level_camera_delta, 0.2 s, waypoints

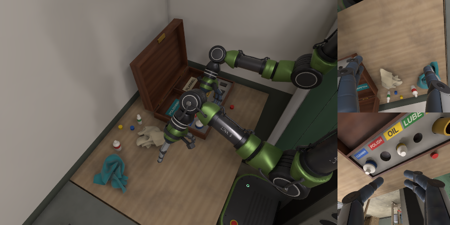R 172 860 705, 18 95 -27, 82 1 58, 43, tips 0 -31 145, 12 30 146, -12 30 147. L 1 784 435, 0 100 0, -81 0 -59, 126, tips 0 75 145, 12 -74 147, -12 -74 147. Base. Camera 983, -3 79 61, 100 3 0

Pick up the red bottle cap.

R542496525513496509500t500500500i500500500m500500500 L500500500500500500500
